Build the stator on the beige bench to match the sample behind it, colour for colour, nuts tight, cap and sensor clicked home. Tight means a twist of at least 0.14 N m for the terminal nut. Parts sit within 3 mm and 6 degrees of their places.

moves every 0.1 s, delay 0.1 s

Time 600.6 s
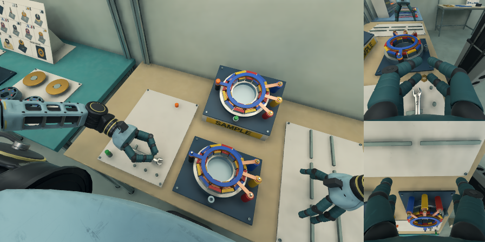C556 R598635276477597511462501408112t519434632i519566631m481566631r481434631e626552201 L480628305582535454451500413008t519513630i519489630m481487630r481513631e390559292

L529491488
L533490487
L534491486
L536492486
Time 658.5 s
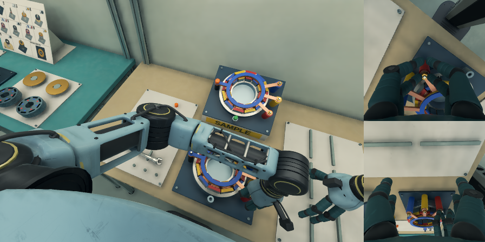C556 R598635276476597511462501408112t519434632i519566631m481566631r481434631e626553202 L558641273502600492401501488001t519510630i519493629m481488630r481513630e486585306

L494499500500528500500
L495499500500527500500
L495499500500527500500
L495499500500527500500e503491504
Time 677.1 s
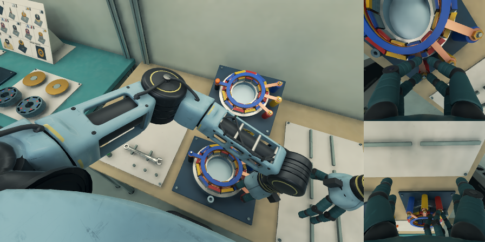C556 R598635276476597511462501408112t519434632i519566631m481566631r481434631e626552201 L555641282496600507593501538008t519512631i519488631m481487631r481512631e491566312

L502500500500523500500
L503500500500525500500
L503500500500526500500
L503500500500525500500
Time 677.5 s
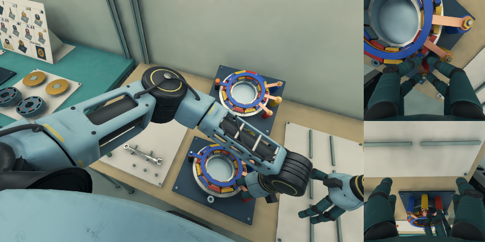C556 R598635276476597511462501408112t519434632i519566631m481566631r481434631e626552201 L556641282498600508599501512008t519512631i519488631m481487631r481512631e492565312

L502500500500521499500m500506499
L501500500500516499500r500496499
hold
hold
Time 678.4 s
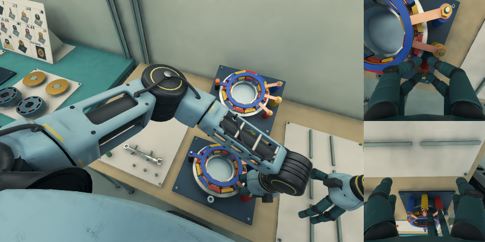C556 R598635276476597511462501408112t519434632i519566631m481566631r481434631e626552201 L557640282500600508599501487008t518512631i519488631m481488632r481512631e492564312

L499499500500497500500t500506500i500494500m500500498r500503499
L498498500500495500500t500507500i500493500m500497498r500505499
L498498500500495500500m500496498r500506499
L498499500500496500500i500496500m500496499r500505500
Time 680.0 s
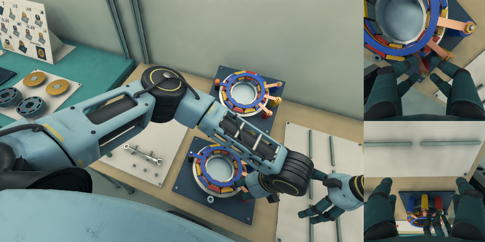C556 R598635276476597511462501408112t519434632i519566631m481566631r481434631e626553202 L555640281496600507591501541022t519519631i519481631m481482630r481519631e491566312

L491500494501438500500
L493500493501436500500e499510498
L494500491500436500500
L495500491500436500500
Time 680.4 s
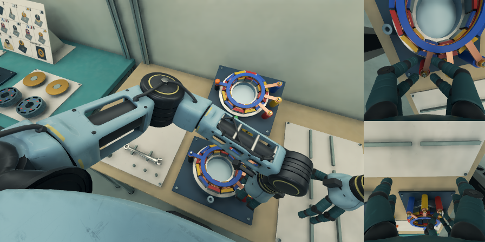C556 R598635276476597511462501408112t519434632i519566631m481566631r481434631e626552201 L553639279493600503546500589022t519519631i519481631m481482630r481519631e490569312

L497500491500439500500
L498501491500444500500
L500502493500452500500
L500502494500460500500
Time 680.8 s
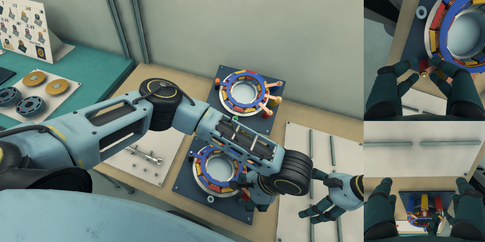C556 R598635276476597511462501408112t519434632i519566631m481566631r481434631e626552201 L552639276492600498485501599022t519519631i519481631m481482630r481519631e489573311

L500502495500470500500
L500501496500478500500
hold
L499500498
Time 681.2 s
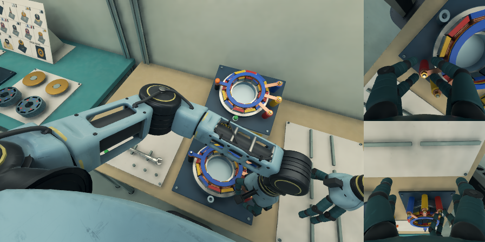C556 R598635276476597511462501408112t519434632i519566631m481566631r481434631e626552201 L553640275493600496458500591022t519519631i519481631m481482630r481519631e488575310

hold
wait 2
Lt500495500i500506500m500504501r500496500
hold
Lr500496500
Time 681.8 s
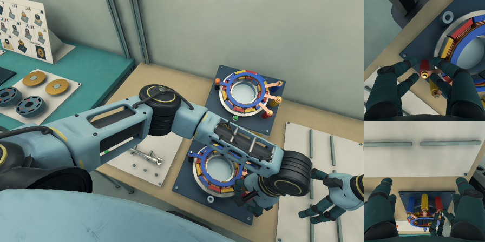C556 R598635276476597511462501408112t519434632i519566631m481566631r481434631e626552201 L553640275493600496457500590018t519517631i519483631m481483631r481518631e488575310

Lt500496500i500504500m500504500r500496500
Lt500498499i500505498m500505498r500496499
Lt500496498i500507497m500507497r500494498
Lt500499500i500503499m500503499r500498500
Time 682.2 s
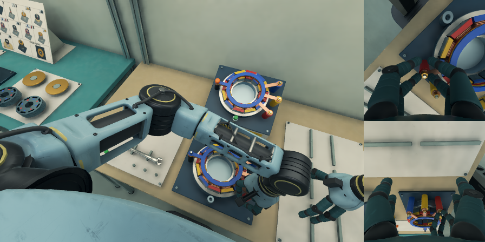C556 R598635276476597511462501408112t519434632i519566631m481566631r481434631e626552201 L553640275493600496457500590007t519512630i519490630m481488630r481513630e488575310

Lt500497499i500505498m500506498r500495498
Lt500498500i500503499m500505499
Li500503499r500495498
hold
Lt500503501i500494502m500497501r500501501
Lm500496502r500501502
Lt500502501m500496502
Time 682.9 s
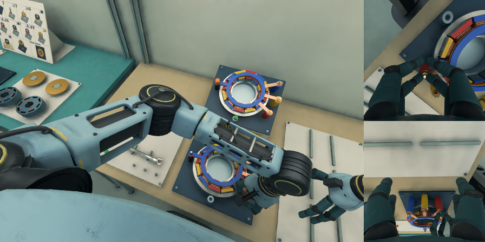C556 R598635276476597511462501408112t519434632i519566631m481566631r481434631e626552201 L553640275493600496457500590005t519511630i519491630m481489630r481512630e488575310

L498500500500504500500m500497502r500501502
L497500501500510500500i500499501m500498501
L497500502500516500500m500499500
L497500502500522500500m500501499
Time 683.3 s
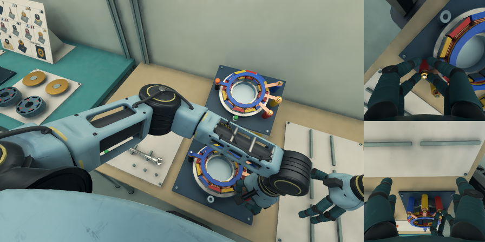C556 R598635276476597511462501408112t519434632i519566631m481566631r481434631e626552201 L553640275493600497462500593008t519512631i519488631m481486632r481513632e488575310

L498500503500525500500r500499499
L498500503500526500500m500502499e503491501
L498500503500526500500r500498499
L498500503500526500500m500502499
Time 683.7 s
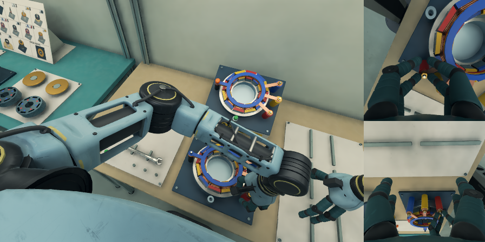C556 R598635276476597511462501408112t519434632i519566631m481566631r481434631e626553201 L552640276492600499487500599008t519512631i519488631m481487631r481514632e489574311

L498501503500527500500
L499501504500527500500r500497499
L500501504500527500500
L500501503500527500500m500502500
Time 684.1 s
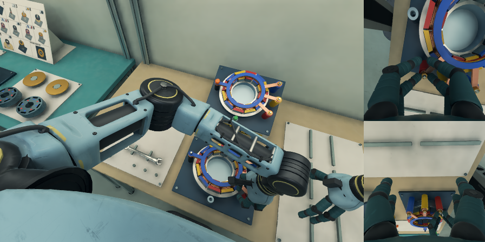C556 R598635276476597511462501408112t519434632i519566631m481566631r481434631e626552202 L552641278492600501520501598008t519512631i519488631m481487631r481514632e490572311

L500501503500526500500r500496499
L500501503500526500500r500496498
L500500504500526500500m500503499
L500500503500527500500r500496498
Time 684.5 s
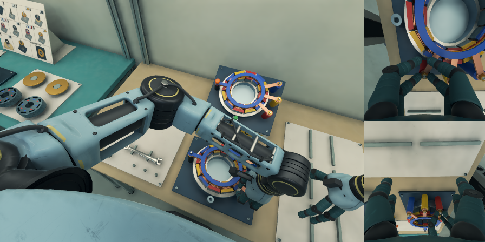C556 R598635276476597511462501408112t519434632i519566631m481566631r481434631e626552201 L552641279492600503546501589008t519512631i519488631m481487631r481513631e490570311

L501500503500527500500
L501500503500527500500
L502500503500527500500r500496498
L502500502500526500500m500504499r500495499
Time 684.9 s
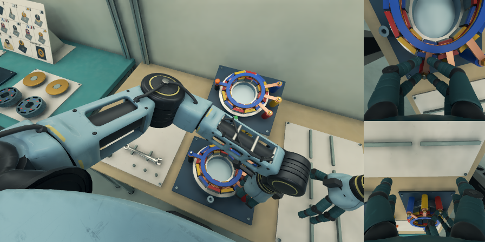C556 R598635276476597511462501408112t519434632i519566631m481566631r481434631e626552202 L553641280493600505570501571008t519512631i519488631m481487631r481513631e490569312

L502500502500526500500
L502500502500526499500
L501500501500522499500
L501500501500517499500
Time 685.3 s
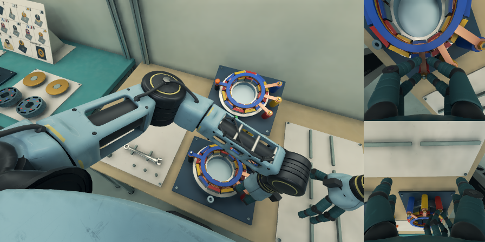C556 R598635276476597511462501408112t519434632i519566631m481566631r481434631e626552202 L554641281495600506587501550008t519512631i519488631m481487632r481512631e491568312

L500500500501510500500m500505498
hold
hold
Lm500505498r500495498
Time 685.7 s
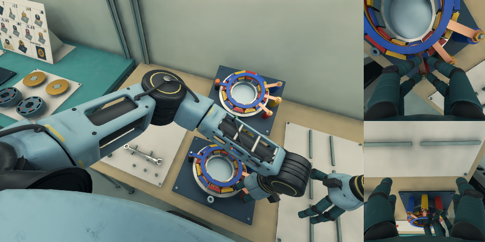C556 R598635276476597511462501408112t519434632i519566631m481566631r481434631e626552202 L555641281496600507591501542008t519512631i519488631m481487631r481512631e491567312

Lm500506498
hold
L499500500500501500500
L499500500500504500500
L500500500500508500500
L501500500500514500500m500507498e502495500
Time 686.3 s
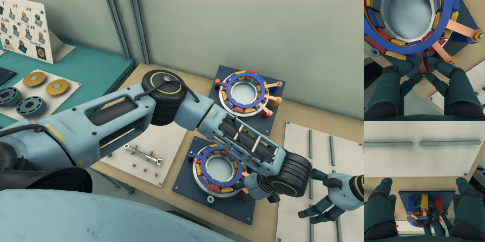C556 R598635276476597511462501408112t519434632i519566631m481566631r481434631e626552202 L555641282496600507592501540008t519512631i519488631m481487631r481512631e491567312

L501500500500518500500e502494500
L502499501500521500500
L502499501500522500500
L502499500500522500500
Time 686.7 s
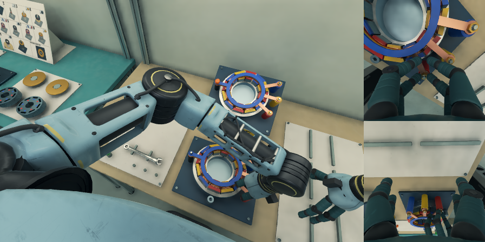C556 R598635276476597511462501408112t519434632i519566631m481566631r481434631e626552202 L556641282497600508598501522008t519512631i519488631m481487631r481512631e492566312

L502499500500522499500
L501499499500519499500
L501499500500514499500m500508497
L500499499500509500500
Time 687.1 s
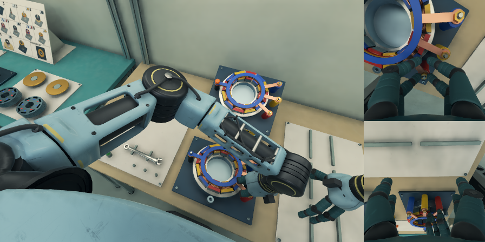C556 R598635276476597511462501408112t519434632i519566631m481566631r481434631e626553202 L556641282499600508600501500008t519512631i519488631m481487631r481512631e492565312

hold
hold
hold
hold
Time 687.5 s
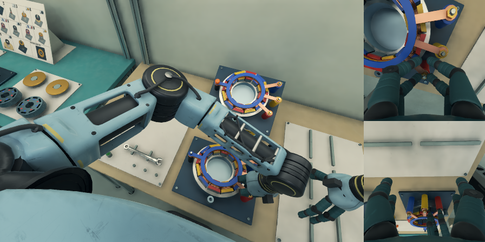C556 R598635276476597511462501408112t519434632i519566631m481566631r481434631e626553202 L557641282500600508600501494008t519512631i519488631m481488631r481512631e492565312

L498499500500497500500t500506501i500494500m500501498r500501499
L498498500500494500500t500507501i500493500m500499498r500503499
Lt500506500m500498498r500504498
L498498500m500497499r500504500
Lm500495501r500504501
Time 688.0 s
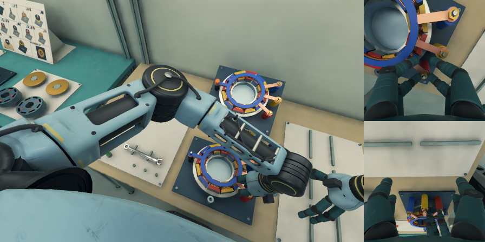C556 R598635276476597511462501408112t519434632i519566631m481566631r481434631e626553202 L557641282499600508600501498020t519518631i519482631m481486630r481515630e492565312

Lr500503501
Lm500496501
Lm500498501
L499499499500499500500
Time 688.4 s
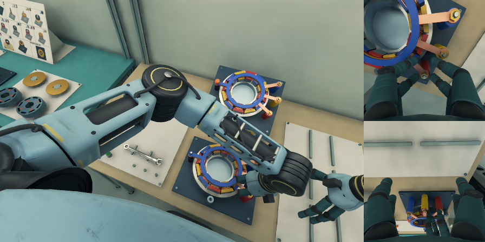C556 R598635276476597511462501408112t519434632i519566631m481566631r481434631e626553202 L556641282499600508600501499022t519519631i519481631m481482631r481518631e492565312

L498499499500495500500
L497498499500490500500
L496498499500481499500
L494497499500473499500
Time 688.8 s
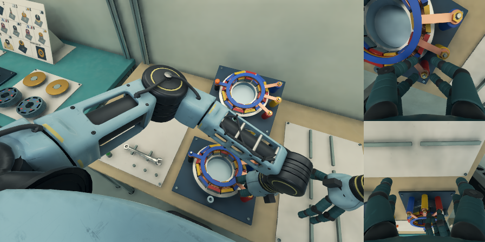C556 R598635276476597511462501408112t519434632i519566631m481566631r481434631e626553202 L556640282498600508600501505022t519519631i519481631m481481631r481519631e491565312

L493498498500462500500
L492498497500452500500e500505499
L492499495500442500500
L491500493500435500500
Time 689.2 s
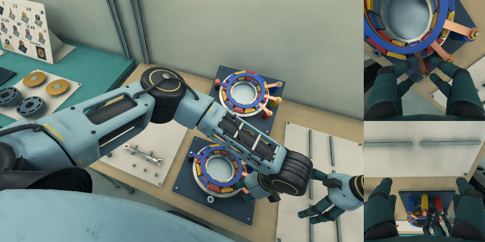C556 R598635276476597511462501408112t519434632i519566631m481566631r481434631e626552201 L554640281496600506585501552022t519519631i519481631m481481631r481519631e491566312

L492500491500431500500
L493500491500429500500
L495500490500428501500
L497500489500427501500e497514496
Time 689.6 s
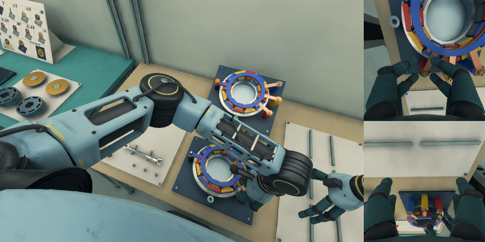C556 R598635276476597511462501408112t519434632i519566631m481566631r481434631e626552201 L552640278493600501527501596022t519519631i519481631m481481631r481519631e489571312

L499501489500427501500e498513496
L501500489500427500500
L503500490500427500500
L505499490500428500500
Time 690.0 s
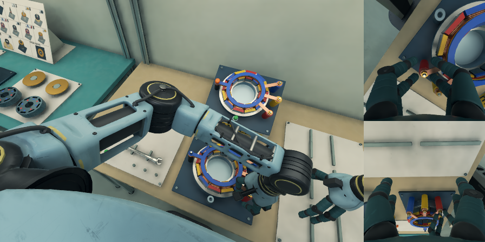C556 R598635276476597511462501408112t519434632i519566631m481566631r481434631e626552201 L553639275493600496460500592022t519519631i519481631m481481631r481519631e489574311

L506500492500432500500
L506501494500437500500
L505502496500446500500
L505502498500455499500
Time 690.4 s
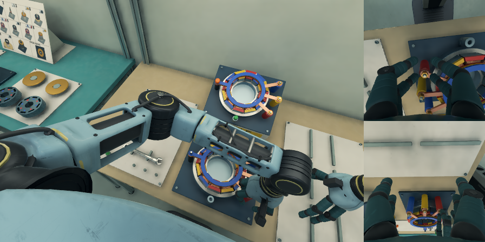C556 R598635276476597511462501408112t519434632i519566631m481566631r481434631e626552201 L555640273497600493409500542022t519519631i519481631m481481631r481519631e488578309

L503502498500466499500
L502502498500476499500
L501501499500486500500
L500500499500493500500
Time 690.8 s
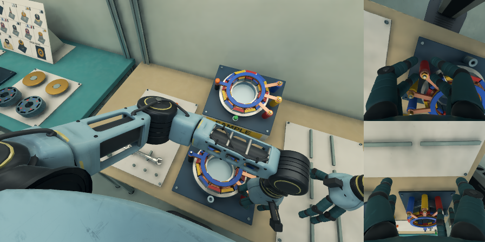C556 R598635276476597511462501408112t519434632i519566631m481566631r481434631e626552201 L557640272500600492400501505022t519519631i519481631m481481631r481519631e486582308

hold
hold
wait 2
L498500500t500495500i500505500m500505500r500496500
hold
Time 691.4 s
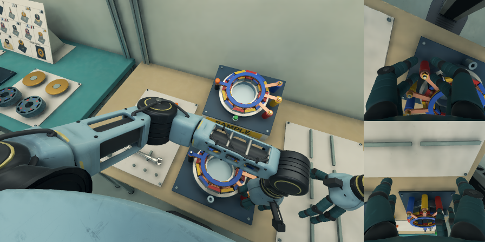C556 R598635276476597511462501408112t519434632i519566631m481566631r481434631e626552201 L557640272500600492400500502022t519519631i519481631m481481631r481519631e486582307

Lt500495500i500506500m500505500r500496500
Lt500497500i500504500m500504500r500496500
Lt500497499i500505498m500505498r500495499
Lt500499500i500502500m500502500r500497500
